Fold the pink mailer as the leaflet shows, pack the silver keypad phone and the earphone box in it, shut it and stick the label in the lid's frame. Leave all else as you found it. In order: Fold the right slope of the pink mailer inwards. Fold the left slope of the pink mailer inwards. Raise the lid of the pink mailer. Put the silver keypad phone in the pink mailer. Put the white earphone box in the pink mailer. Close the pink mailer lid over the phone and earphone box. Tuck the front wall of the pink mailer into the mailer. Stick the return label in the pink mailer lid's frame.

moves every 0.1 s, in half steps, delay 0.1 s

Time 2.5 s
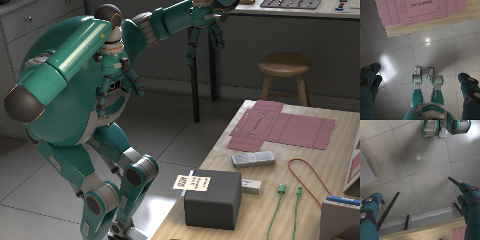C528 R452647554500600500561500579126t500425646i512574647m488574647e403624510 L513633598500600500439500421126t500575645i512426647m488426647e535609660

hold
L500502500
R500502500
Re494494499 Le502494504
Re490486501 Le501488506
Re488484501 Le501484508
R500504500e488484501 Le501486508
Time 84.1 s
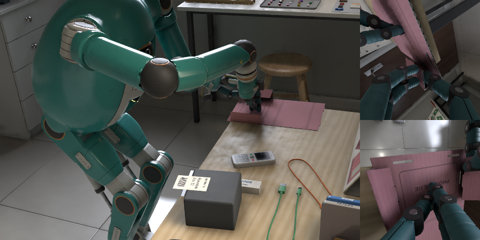C528 R547678586515593533538464585000t500520644i512524658m488523657e484617517 L545676615591540491473575560005t500512646i512489646m488491646e499691683

L498502500
L496502502
L492502503
L487500505
L483500506e480506502
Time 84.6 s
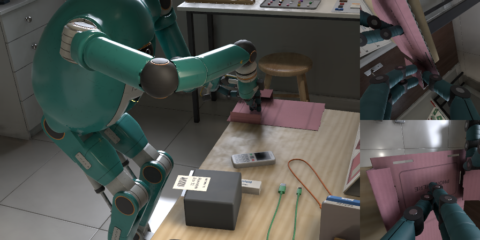C528 R547678586515593533538464585000t500520644i512524658m488523657e484617517 L544676615591540491473575560006t500512646i512487647m488490646e499691683

L483502506e470510503
L485500506t500501500i500502500e470508503
L487500507
L493500505m500502500e484504502
Lm500501500
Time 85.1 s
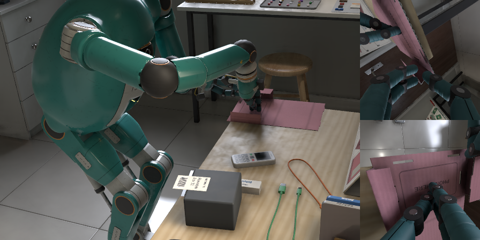C528 R547678586515593532538464585000t500520644i512524658m488523657e484617517 L539676617591540491473575560007t500513646i512489647m488490646e493693684

hold
Lt500499500m500499501
R500512498 Lt500503500i500496500m500495501
L500498502492502499500t500505499i500494500m500493500
L502498504484502496500
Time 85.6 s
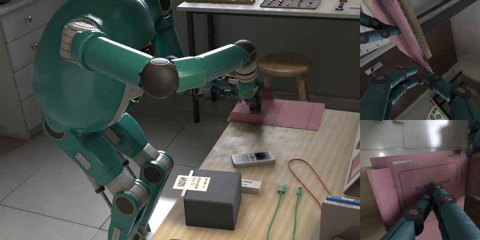C528 R547678586515593533538464585000t500520644i512524658m488523657e484617517 L539675617591539490473576559011t500515646i512486647m488487647e491694685

L501498508476504495500
L501496510470506495500t500501500
L501494510466506494500
L501496510466504494500
L501496510466504494500
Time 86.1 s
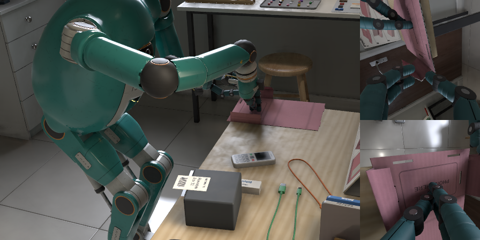C528 R547678586515593532538464585000t500520644i512523658m488523657e484617517 L539674619592531478479590539017t500518645i512483647m488484646e489693695

L501494510466506494500
L501496510466506494500
L501496510466504494500
L503492508466502496500
L505490507466502498500
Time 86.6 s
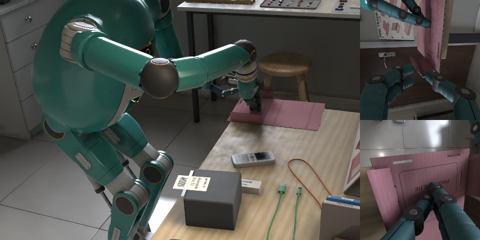C528 R547678586515593532538464585000t500520644i512524658m488523657e484617517 L539672622592516465485599506017t500518645i512483647m488484646e486690712

L506490503466500502500
L504488500467498505500
L504486500467498507500
L506488501467498507500
L506488501465498506500
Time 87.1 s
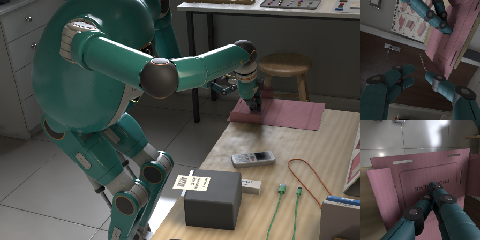C528 R547678586515593532538464585000t500520644i512524658m488523657e484617517 L540668623592509463482596477017t500518645i512483647m488484646e484690714

L506486503467496507500
L504486500467498507500
L504486500467498507500
L506488501467496509500
L510488499469496511500
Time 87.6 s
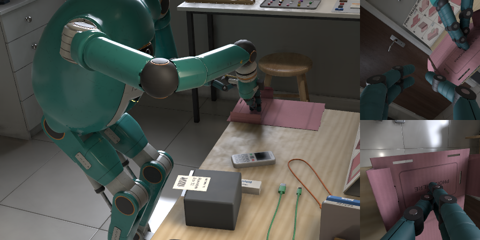C528 R547678586515593532538464585000t500520644i512523658m488523657e484617517 L541664623593503463477582447017t500518645i512483647m488484646e480691714

L515492496470496517500
L519496496474494521500
L521500494475494523500
L521502492477494524500
L521502492477494526500
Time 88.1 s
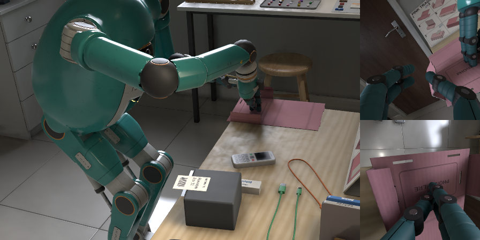C528 R547678586515593532538464585000t500520644i512523658m488523657e484617517 L546663622594511467467557425017t500518645i512483647m488484646e478693704

L521502490477494526500
L521500492477494526500
L523500492479494526500
L523500492479494526500
L521502492477494524500
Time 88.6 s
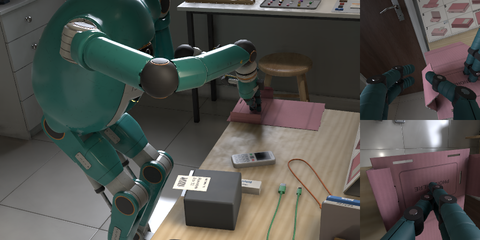C528 R547678586515593532538464585000t500520644i512524658m488523657e484617517 L551663620591526468461533414017t500518645i512483647m488484646e478695695

L519502494480496522500
L517500496484496520500
L514498498486496515500
L510500497491498511500
L506502499
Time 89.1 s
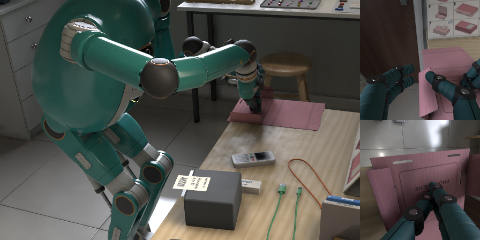C528 R547678586515593532538464585000t500520644i512524658m488523657e484617517 L556664619587536467460511409017t500518645i512483647m488484646e480695685

hold
hold
L500506500
L500514498
L500518496
L500520496
